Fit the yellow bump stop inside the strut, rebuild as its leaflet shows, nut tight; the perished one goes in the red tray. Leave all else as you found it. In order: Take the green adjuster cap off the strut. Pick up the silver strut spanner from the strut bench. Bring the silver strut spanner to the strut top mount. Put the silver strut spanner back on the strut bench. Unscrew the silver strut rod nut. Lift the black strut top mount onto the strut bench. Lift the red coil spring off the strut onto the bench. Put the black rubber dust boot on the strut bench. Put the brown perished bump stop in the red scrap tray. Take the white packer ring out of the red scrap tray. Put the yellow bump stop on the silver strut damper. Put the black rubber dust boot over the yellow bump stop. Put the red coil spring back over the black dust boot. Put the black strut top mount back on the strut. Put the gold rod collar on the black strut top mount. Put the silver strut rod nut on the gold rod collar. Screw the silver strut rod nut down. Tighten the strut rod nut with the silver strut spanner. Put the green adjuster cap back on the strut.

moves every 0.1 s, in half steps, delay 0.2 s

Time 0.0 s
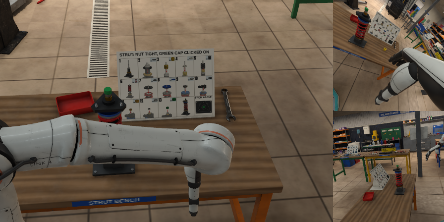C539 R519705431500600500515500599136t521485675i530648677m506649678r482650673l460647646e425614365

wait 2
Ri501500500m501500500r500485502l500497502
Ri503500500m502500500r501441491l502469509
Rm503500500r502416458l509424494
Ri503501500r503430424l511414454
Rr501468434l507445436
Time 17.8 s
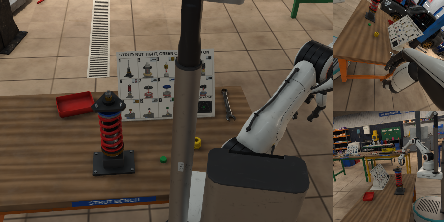C539 R638758566497600497407498537036t521538676i534595678m509595678r486557593l469556584e604652496

Rt501462498i493539496m501480445
Rt500471496i492523495m502494459
Rm501500480
Rm500499491
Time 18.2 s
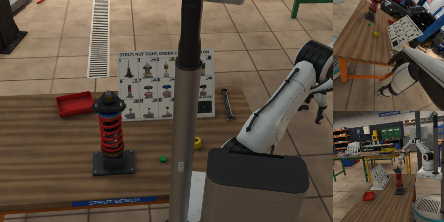C539 R638758566497600497407498537080t521500678i526639679m508563628r486557593l469556584e604652496

hold
R493498503t500509501i499496501m500499498
R481502510500496500500t500515502i499491502
R464506525500492498500t500515501i500490501
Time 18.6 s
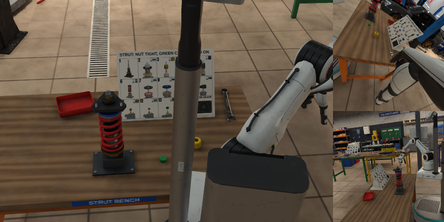C539 R638758566497600497407498537099t521484675i522648676m508562606r486557593l469556584e604652496

R444510542500488498500t500512500i500488500
R428512550500486498500t500510500i500489500
R417516556503484496500t500512500i500488500
R414518558503482496500t500513500i500487500
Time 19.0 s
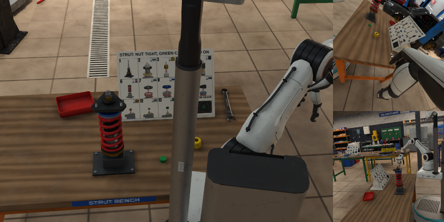C539 R631759572498600497405499532076t521501677i521635678m509562606r486557593l469556584e601652500

R414518558503482496500t500511500i500488500
R414520560502482498500t500508498i500488497
R418518561502482498500t500508493i500488489
R420520561502484498500t500509485i501488482
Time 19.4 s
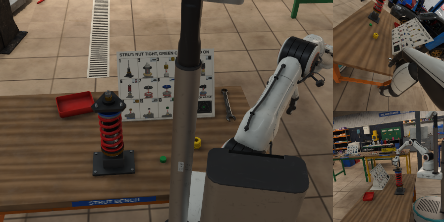C539 R613763585501600497402501520053t521516677i521619678m509562606r486557593l469556584e594655508

R422520561504484499500t500508485i502489482
R421522563504484499500t500503492i502490490
R426528562502486498500t502506491i502490496
R432534561502490498500t503511494i501494500
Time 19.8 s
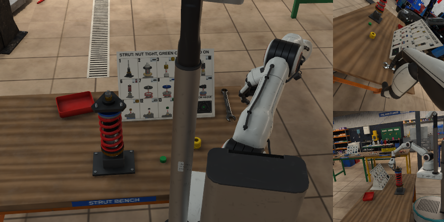C539 R596768599503600498400503506032t522528663i523602660m509562606r486557593l469556584e586662518

R440540561t502511495i501495500
R454540556504498501500t501508499
R467534542t499497501i501495498m500500499r500500499
R480522527t500497500i500499500m500501500r500500501
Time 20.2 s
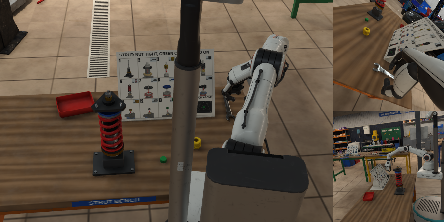C539 R581775613504600498400504498018t524538655i525593657m509561605r486557593l469556584e579677527

R494508511t500499499i500499500
R502500502t501509496i501494497m500500498r500500498l501500498
Rt500504500i499501500m500500501r499500500l501500500
Rm500500501r500500501
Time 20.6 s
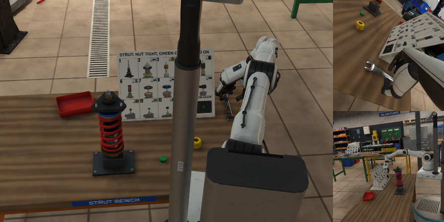C539 R576781619504600499400504498017t524538655i525591656m509562605r486557594l469556584e577688531

Ri499504502r500500501
Rt500499500
R502498498
hold
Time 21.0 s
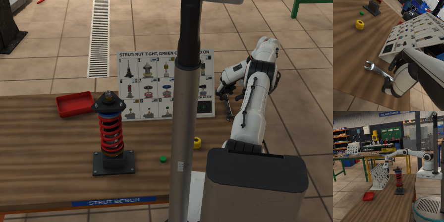C539 R576781619503600500400503498013t524542655i525591656m509562606r486557594l470556584e577688531

hold
hold
R496508501
R489520502
R483536503500498498500
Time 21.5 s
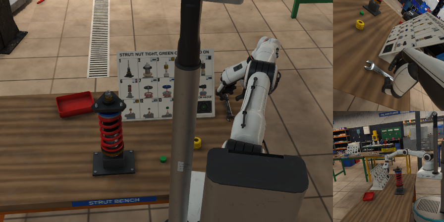C539 R576781619503600500400503498013t524542654i525591657m509562606r486557594l470556584e578688531

R483542503
R489538502
R496526499
R500512498
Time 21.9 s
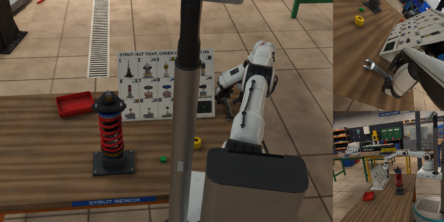C539 R574787620504600500400504497013t524542654i525591657m509562606r486557594l470556584e576693532

R500502498
hold
hold
hold
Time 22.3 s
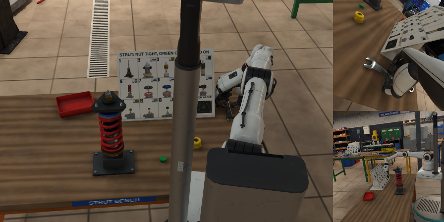C539 R573791621504600500400504497013t524542654i525591656m509562606r486557594l470556584e576695532

hold
R500500498t500506500i500496500
hold
Ri500495500
R500500498i500496500
Rt500501500i500496500
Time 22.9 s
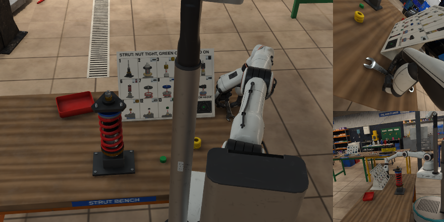C539 R573792621504600500400504497007t524547654i525588656m509562605r486557594l470556584e576695532

Rt500502500i500496500
Rt500503500i500501500
Rt500500499i500499500
Rt501502499i501497499m500500497r500500497l500500498
Rm500499495r500500496l500500496
R500500498i500496499r500500496
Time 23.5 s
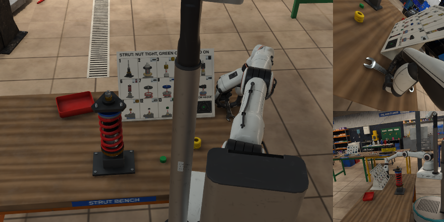C539 R573792621504600500400504497004t524548654i525585656m509562605r486557594l470556584e576695532

Rt500503499m500500495r500500496l501501496
Rm500500496r500501496
Rm500501496l500501497
Rr500501498
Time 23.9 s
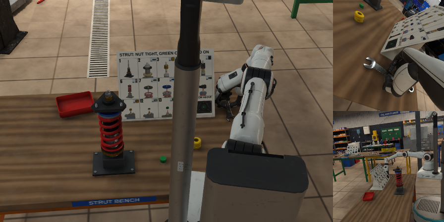C539 R573792621504600500400504497003t524548654i525584656m509561599r486557588l470556579e576696532

hold
Rr499501499
R500494498
R500488498
R500482498
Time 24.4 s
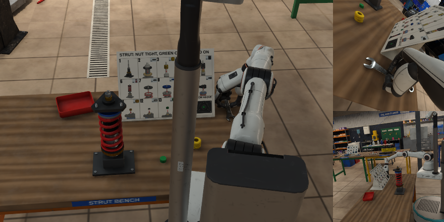C539 R573792621504600500400504497003t524549654i525584656m509562596r486558586l469557577e576695532

R500476498502500502500
R502472498
R507468497
R511460498
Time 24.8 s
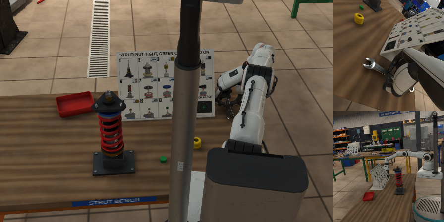C539 R573788621504600500400504497003t524549654i525584656m509562596r485558585l469557577e576693532

R516450499
R518436492
R515426477
R509412465
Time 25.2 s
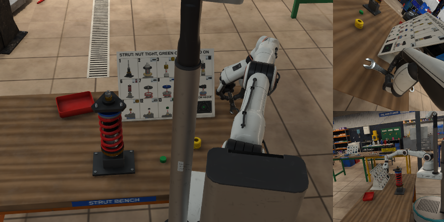C539 R576779621503600501400503497003t524549654i525584656m509562596r485558585l469557577e577689531

R509402457498500500500
R506398450
R501396447
R490398449
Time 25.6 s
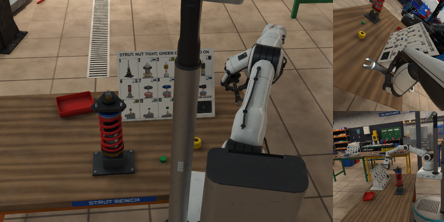C539 R579761613504600501400504497003t524549654i525584656m509562596r485558585l469557577e578670526

R484398450
R475400452
R469402455
R462404455
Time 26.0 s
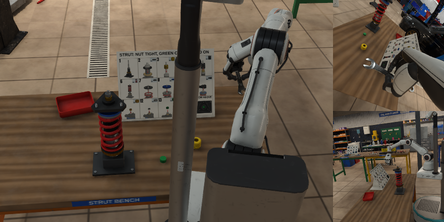C539 R576739603504600502400504498003t524549654i525584656m509562596r485558585l469557577e575650515

R458404455
R456404454
R460406455
R462408457
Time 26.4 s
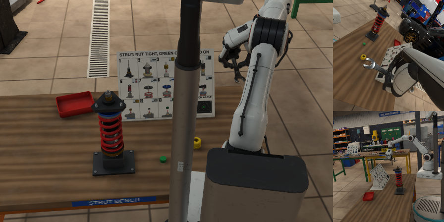C539 R568719593504600502400504497003t524549654i525584656m509562596r485558585l469557577e569636503

R465420462
R472436470
R482454478
R491472486
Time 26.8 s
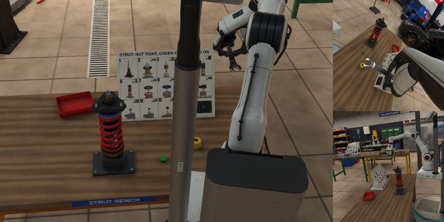C539 R560701585504600501400504497003t524549654i525584656m509562596r485558585l469557577e564628492

hold
hold
hold
hold
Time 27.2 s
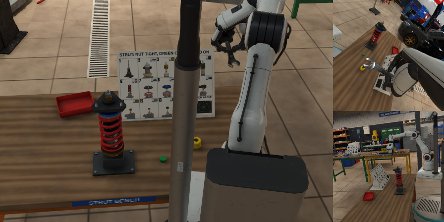C539 R559696583504600500400504497003t524549654i525584656m509562596r485558585l469557577e563626489

hold
hold
R499498496
Rt501503499i501496498m500500499
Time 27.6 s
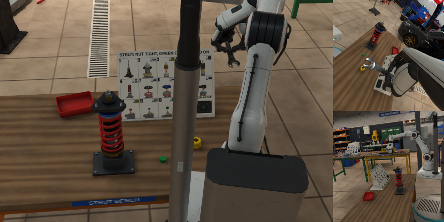C539 R559696583504600500400504497003t524549654i525584656m509562596r485558585l469557577e563626490

hold
hold
R487496495
R469496492500502500500
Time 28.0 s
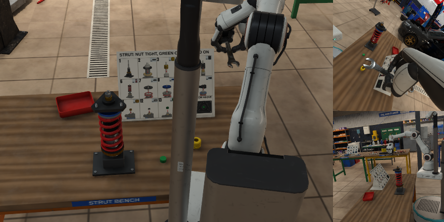C539 R558696583504600500400504497003t525548655i526583656m509562595r485558585l469557577e563626489

R448498487500504500500
R432500484500504500500
R412498480500504500500
R397496476500504500500
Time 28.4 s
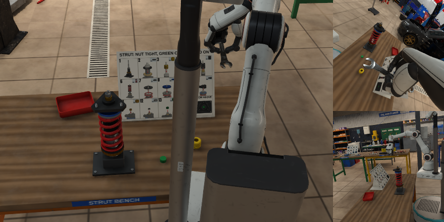C539 R550697581504600500400504499003t525548655i526583656m509562595r485558585l469557577e560624487

R392496478500506500500
R390496479500506502500
R391498482500506502500
R392498480500504502500
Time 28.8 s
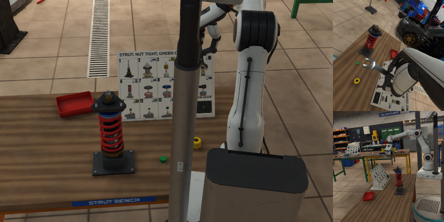C539 R528697577505600498400505503003t525548655i526583656m509562595r485558585l469557577e554621481

R394498480500504502500
R390498479502506502500
R388498479502506502500
R392498478501506504500
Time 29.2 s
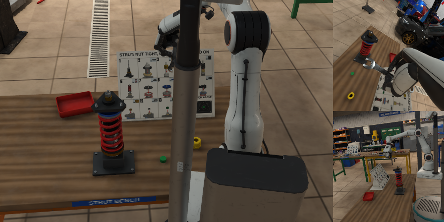C539 R504697574505600496400506507003t525548655i526583656m509562595r485558585l469557577e548620477

R392498480499506504500
R396498478500506502500
R393496476502506502500
R395496476501506504500
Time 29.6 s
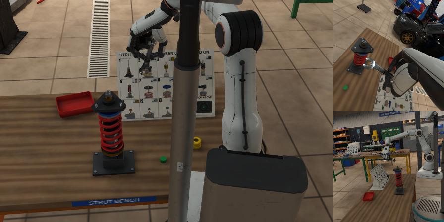C539 R480697569505600495401506511003t525548655i526583656m509562595r485558585l469557577e543620476

R399502475501504504500
R415516476502504502500
R449536479
R480546479
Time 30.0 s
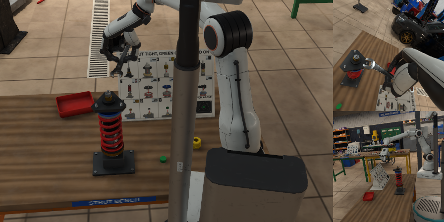C539 R460698565505600494401506514003t525548655i526583656m509562595r485558585l469557577e536621477

R499538475
R506520473
R506504481500502502500
hold
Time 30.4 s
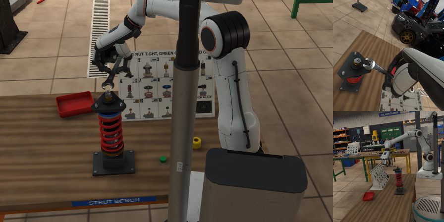C539 R453707560505600495401505515003t525548655i526583656m509562595r485558585l469557577e534621476

hold
R502498500
hold
hold
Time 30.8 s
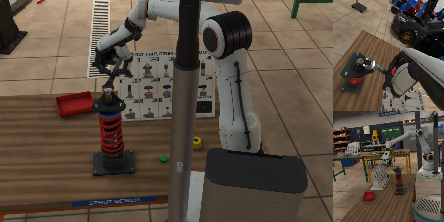C539 R453708558504600494401505516003t525548655i526583656m509562595r485558585l469557577e535620474

hold
hold
hold
R503496496502498500500
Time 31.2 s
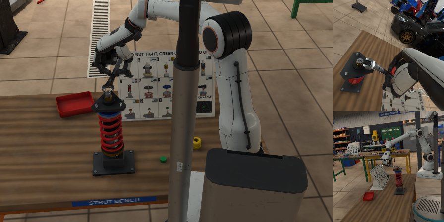C539 R453708559504600494401505516003t525548655i526583656m509562595r485558585l469557577e535620475

R502498492502496500500
R500498488500496500500
R501498486
R503496486
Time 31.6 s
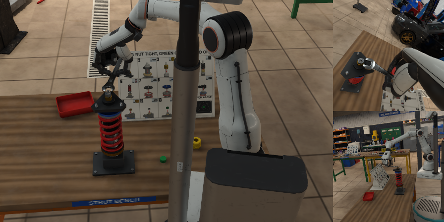C539 R453708558504600495401505514003t525548655i526583656m509562595r485558585l469557577e535620474

R505494487
R505496487
R503496486
R503496486
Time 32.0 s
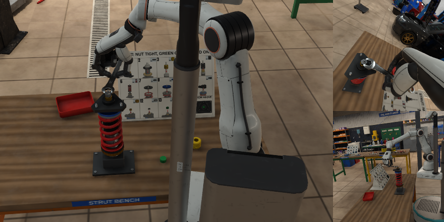C539 R453708555504600495401505514003t525548655i526583656m509562595r485558585l469557577e536619473

R503496486
hold
hold
hold
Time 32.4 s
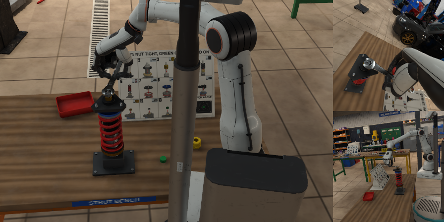C539 R453707553504600495401505514003t525548655i526583656m509562595r485558585l469557577e537619470

R498498500498494500500
R492498498496488497500
R490498500498486498500
R488498500500484500500
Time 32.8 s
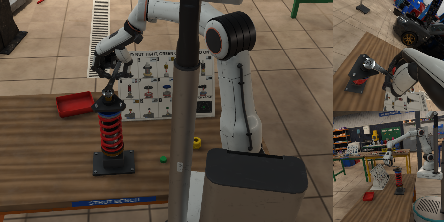C539 R453708553505600494401505511003t525548655i526583656m509562595r485558585l469557577e537619471

R486496499500484500500t499506497i500499500r500501499
R486496497500486500500
R492496498500492500500
hold
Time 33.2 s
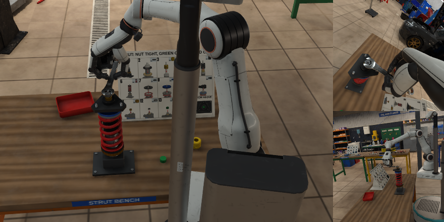C539 R450708553507600494400507500003t525547655i526582655m509562595r486559585l469557577e534621475

hold
hold
R488496498500488500500
R478496496500474500500
R473498492500470500500
